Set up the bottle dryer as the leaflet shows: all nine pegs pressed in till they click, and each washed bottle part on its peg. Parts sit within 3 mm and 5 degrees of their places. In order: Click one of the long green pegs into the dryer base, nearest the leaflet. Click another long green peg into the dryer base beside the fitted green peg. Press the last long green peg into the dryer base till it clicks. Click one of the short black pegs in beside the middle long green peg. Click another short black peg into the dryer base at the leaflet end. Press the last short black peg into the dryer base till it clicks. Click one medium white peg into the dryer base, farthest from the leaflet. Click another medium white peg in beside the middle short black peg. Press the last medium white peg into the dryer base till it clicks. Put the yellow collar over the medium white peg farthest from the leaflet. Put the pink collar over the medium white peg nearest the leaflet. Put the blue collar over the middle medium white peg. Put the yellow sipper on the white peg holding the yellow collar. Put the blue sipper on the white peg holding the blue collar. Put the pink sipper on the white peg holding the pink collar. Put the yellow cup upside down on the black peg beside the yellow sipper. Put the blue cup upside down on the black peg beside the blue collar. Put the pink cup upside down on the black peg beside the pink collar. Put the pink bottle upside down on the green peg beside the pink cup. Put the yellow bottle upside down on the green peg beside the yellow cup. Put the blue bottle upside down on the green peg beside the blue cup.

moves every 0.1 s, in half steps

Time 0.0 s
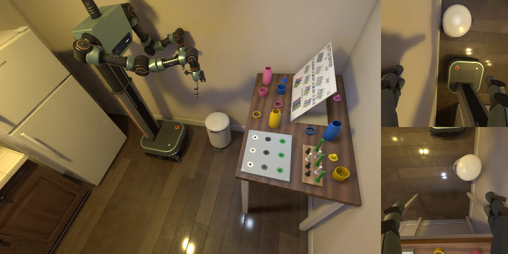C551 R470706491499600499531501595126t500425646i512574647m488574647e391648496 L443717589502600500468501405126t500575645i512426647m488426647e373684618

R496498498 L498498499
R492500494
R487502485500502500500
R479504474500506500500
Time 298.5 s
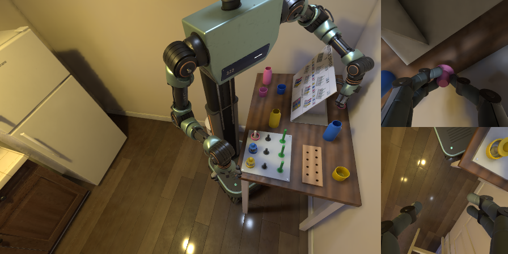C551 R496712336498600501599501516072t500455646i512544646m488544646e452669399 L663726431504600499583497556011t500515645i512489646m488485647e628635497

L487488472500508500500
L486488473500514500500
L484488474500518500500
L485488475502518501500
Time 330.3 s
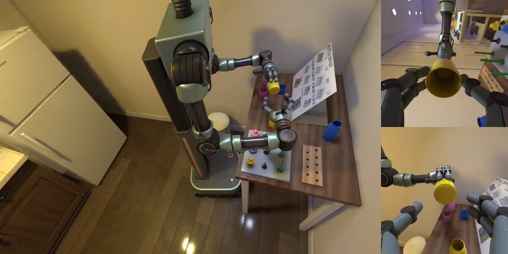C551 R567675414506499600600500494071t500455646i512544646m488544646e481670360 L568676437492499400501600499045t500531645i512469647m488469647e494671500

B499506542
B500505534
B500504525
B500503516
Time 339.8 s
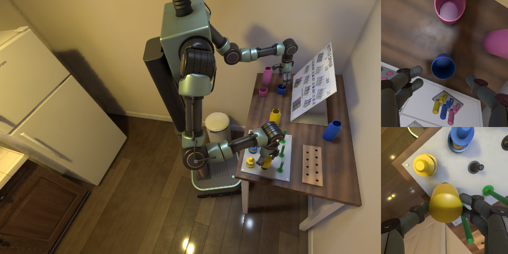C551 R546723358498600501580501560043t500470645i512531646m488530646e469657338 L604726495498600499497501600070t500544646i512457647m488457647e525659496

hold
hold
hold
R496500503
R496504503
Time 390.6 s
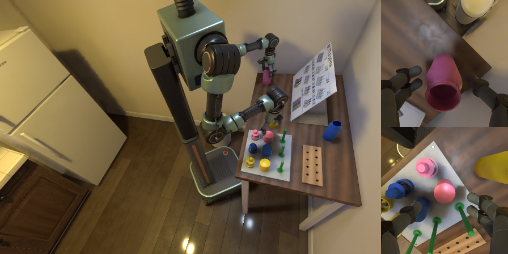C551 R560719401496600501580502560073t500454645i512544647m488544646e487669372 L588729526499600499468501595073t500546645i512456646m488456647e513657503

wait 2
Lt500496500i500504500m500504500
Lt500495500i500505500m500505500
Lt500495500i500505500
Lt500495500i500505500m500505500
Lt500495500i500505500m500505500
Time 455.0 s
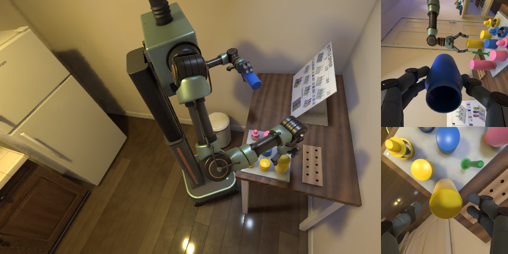C551 R563714353499600500590501545073t500454645i512544647m488545646e489650321 L544677460524499403501600499048t500533646i512469647m488468647e452671498

R489444519509500504500
R484464537520502510500
R481484553527504513500
R480492564531506515500
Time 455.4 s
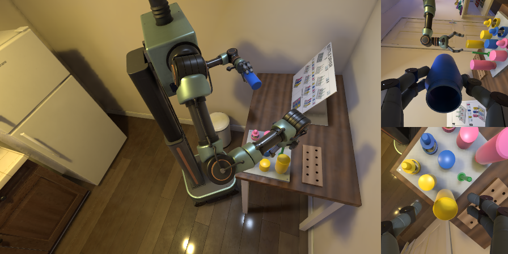C551 R560704360493599512590501543073t500454645i512545647m488545646e492645317 L544677460524499403501600499048t500533646i512469647m488468647e452671498

R479494567531506515500
R479492566531504513500
R483488563531504513500
R486486562531504513500
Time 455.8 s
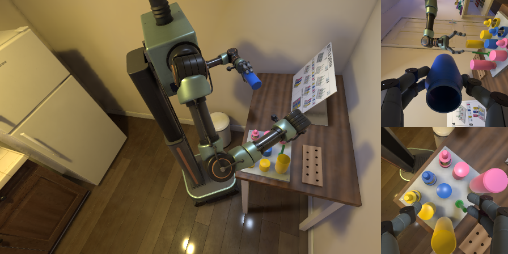C551 R556702375484592535592500540073t500454645i512545647m488545646e492649321 L544677460524499403501600499048t500533646i512469647m488468647e452671498

R485484564531504513500
R485484564532504511500
R487480565532504511500
R489478564532504511500
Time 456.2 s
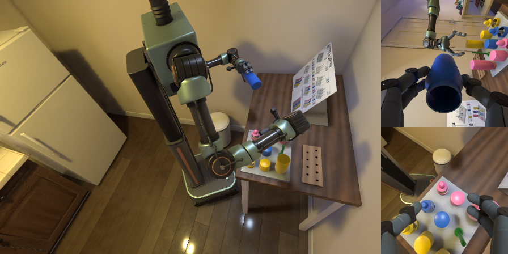C551 R554699387478581554593500538073t500454645i512545647m488545646e492653326 L544677460524499403501600499048t500533646i512469647m488468646e452671498

R491478565532504511500
R488478561532504511500
R487476558532504511500
R491474556532504511500
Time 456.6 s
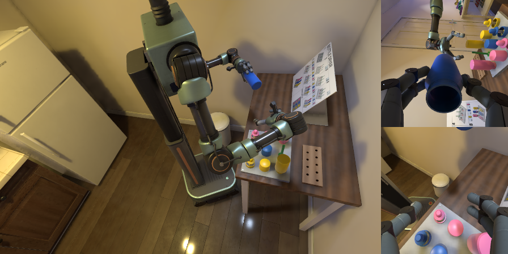C551 R552693403473561574594499534073t500454645i512545647m488545646e491658333 L544677460524499403501600499048t500533646i512469647m488468647e452671498

R493474556532504511500
R496474554532504511500
R500472551533504509500
R501470549535504510500
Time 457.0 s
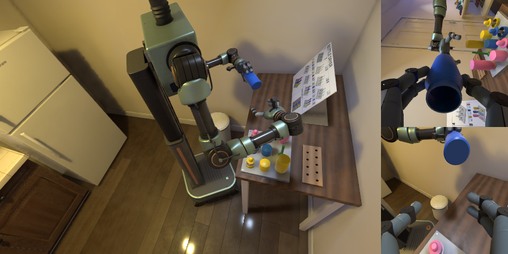C551 R551686415472539588595499531073t500454645i512545647m488545646e491663341 L544677460524499403501600499048t500533646i512469647m488468647e452671498

R500470547532504511500
R501472543532506511500
R501474538533506509500
R500476531530504508500
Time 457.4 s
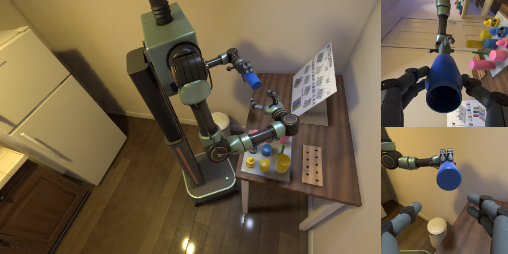C551 R552680424473513595596499528073t500454645i512545647m488545646e490666349 L544677460524499403501600499048t500533646i512469647m488468647e452671498

R501480525523502507500
R500484518517502506500
R501490512512502503500
R499494506
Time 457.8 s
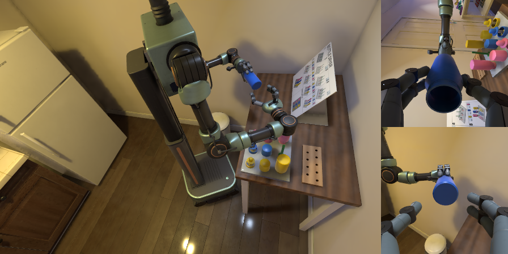C551 R553676428474498597597499526073t500454645i512545647m488545646e490668354 L544677460524499403501600499048t500533646i512469647m488468647e452671498

R497498501502500501500
hold
hold
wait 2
R497498507
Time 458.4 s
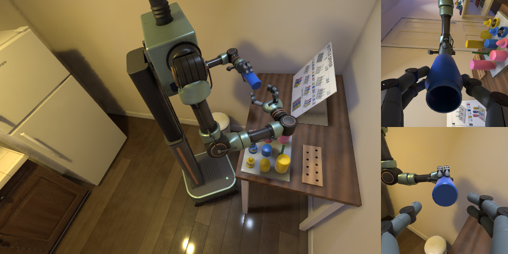C551 R553676429474498597597500526073t500454645i512545647m488545646e490668354 L544677460524499403501600499048t500533646i512469647m488468647e452671498

R494496513
R490496520
R490498526498502499500
R490498531
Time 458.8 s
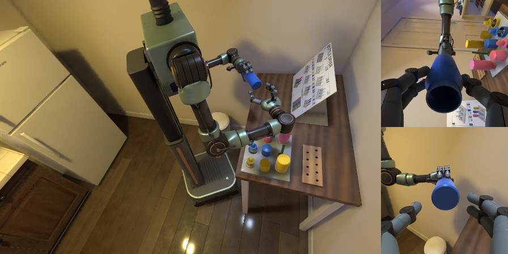C551 R552676433475498597597500525073t500454645i512545647m488545646e489669357 L544677460524499403501600499048t500533646i512469647m488468647e452671498

R487498536
R486498538
R488498539
R489498537
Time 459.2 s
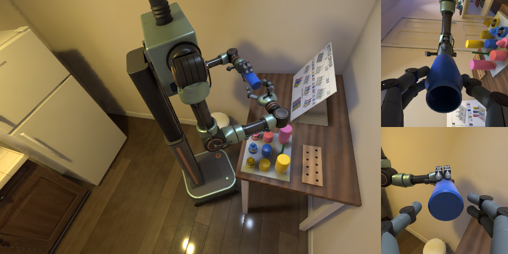C551 R550676441475498597597500525073t500454645i512545647m488545646e486671365 L544677460524499403501600499048t500533646i512469647m488468647e452671498

R489496537
R490496531
R490496524
R492498516
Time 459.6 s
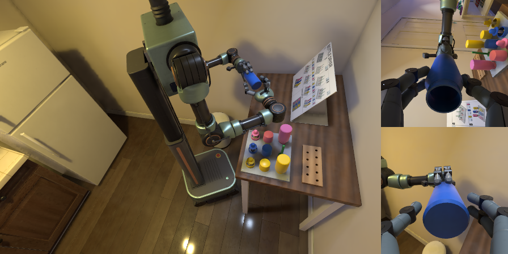C551 R548675448475498597597500525073t500454645i512545647m488545646e484671371 L544677461524499403501600499048t500533646i512469647m488468647e452671498

R495500511
R497500505
hold
R498498499
hold
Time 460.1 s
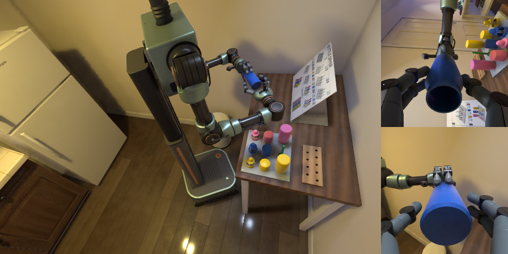C551 R548675449475498597597500525073t500454645i512545647m488545646e484671373 L544677460524499403501600499048t500533646i512469647m488468647e452671498

hold
hold
hold
R496500498
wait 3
Rt500506500i500495500m500495500
hold
Ri500495500m500495500
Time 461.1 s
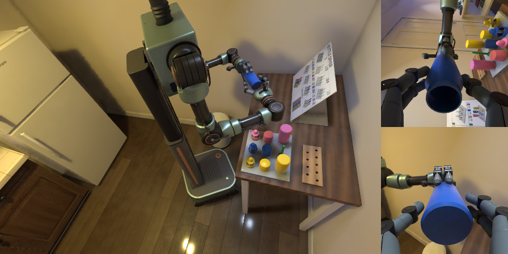C551 R548676449475498597597500525065t500459645i512541647m488541646e484671373 L544677460524499403501600499048t500533646i512469647m488468647e452671498

Rt500505500i500495500m500495500
R498498499t500505500i500495500m500495500
Rt500505500i500495500m500495500
Rt500505500i500495500m500495500
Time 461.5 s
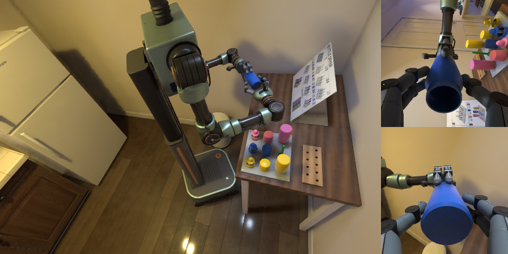C551 R548676449475498597597500525054t500464645i512536647m488536646e484671373 L544677460524499403501600499048t500533646i512469647m488468647e452671498

Rt500505500i500495500m500495500
Rt500505500i500495500m500495500
Rt500501500i500499500m500499500
Rt500507499i500495499m500496500
Rt500513497i500490498m500491498
Rt500517495i500487497m500487497
Rt500516496i500487497
Rt500517496i500486497m500487498
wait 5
Lt500491499i500507499m500507499
Lt500500499i500501500m500501500
Lt500501500i500498500m500498500
Lt500502500i500497500m500497500
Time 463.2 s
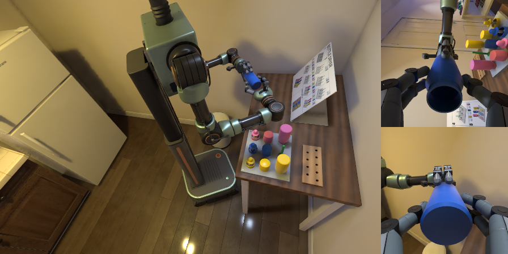C551 R548676449475498597597500525048t500468645i512533646m488533646e484671373 L544677460524499403501600499052t500536646i512468647m488466647e452671498

Lt500503500i500496500m500496500
Lt500507500i500491500m500492500
Lt500510500i500489500m500490500
hold
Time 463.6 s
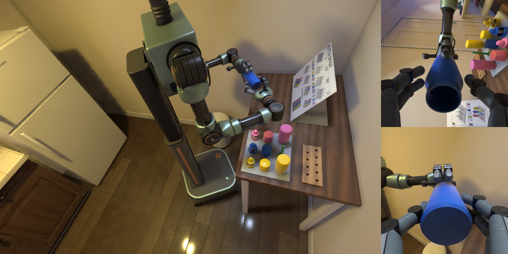C551 R548676449475498597597500525048t500468645i512533646m488533646e484671373 L544677460524499403501600499068t500543646i512459647m488458647e452671498

Lm500496500
hold
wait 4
L499498497
hold
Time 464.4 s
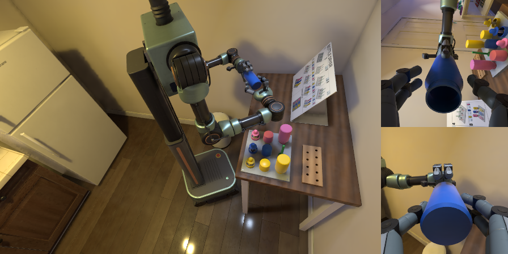C551 R548676449475498597597500525048t500468645i512533646m488533646e484671373 L544677460524499403501600499073t500546646i512456647m488456647e452671498

hold
hold
R502498487 L497498501
R505498476 L496498505
R507498463 L495498506
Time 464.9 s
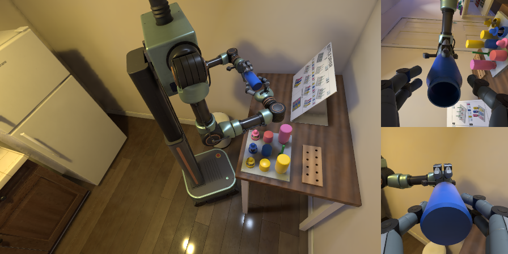C551 R548676447475498597597500525048t500468645i512533646m488533646e485671370 L544677461524499403501600499073t500546646i512456647m488456647e452671499

R507500452498500499500 L494498508
R508500446494500499500 L495498511
R506500445490498497500 L494498513
R499500455482496496500 L494500513
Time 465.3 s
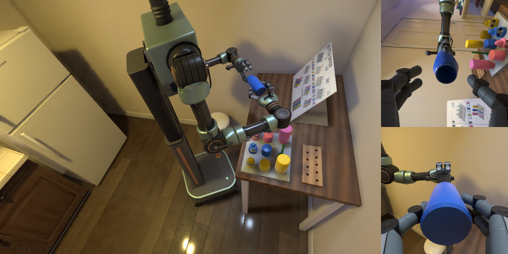C551 R550676436474503597597500526048t500468645i512533646m488533646e487670360 L543677463524499403501600499073t500546646i512456647m488456647e451671501

R496500467474496494500 L495498515
R493500472470496492500 L495498515
R493502472470498492500 L493498514
R497502470471498495500 L493498514
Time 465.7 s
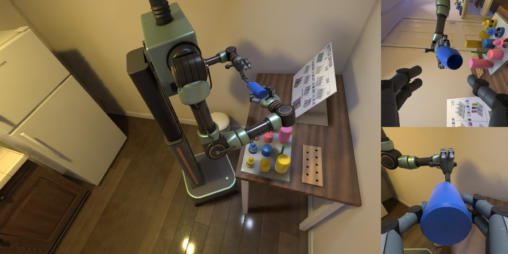C551 R550677429473524593596501528048t500468645i512533646m488533646e488667352 L542677466524499403501600499073t500546646i512456647m488456647e450671504

R498502468471498495500 L494498513
R499504466470500492500 L494498513
R500506464470500492500 L494498513
R501506465472500493500 L493498514
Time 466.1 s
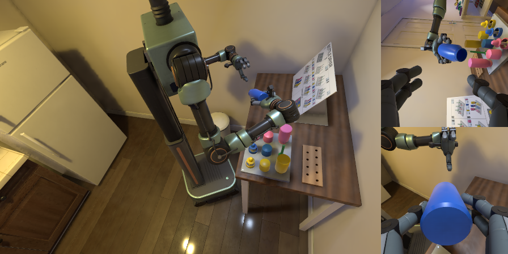C551 R550679422474545585596503528048t500468645i512533646m488533646e490665345 L541677469524499403501600499073t500546646i512456647m488456647e450670507

R502506463470500492500 L493498514
R501506461471502491500 L493498514
R503506457471502491500 L493498514
R505506458473502491500 L493498514
